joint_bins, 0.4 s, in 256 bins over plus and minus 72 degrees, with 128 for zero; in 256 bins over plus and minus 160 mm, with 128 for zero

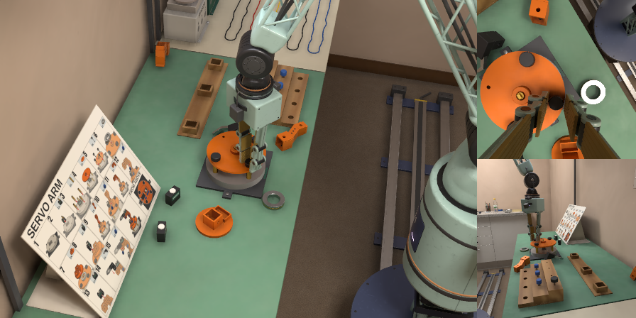R joints -2 29 128 -2 24 135, 603 17 99, -1 -2 -100, -75 66 0, 31. Torso joints 55. Base. Camera 419 1253 1339, 12 -70 -71, -98 -21 4

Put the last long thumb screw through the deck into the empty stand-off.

128 127 128 128 129 128 50 128 128 128 128
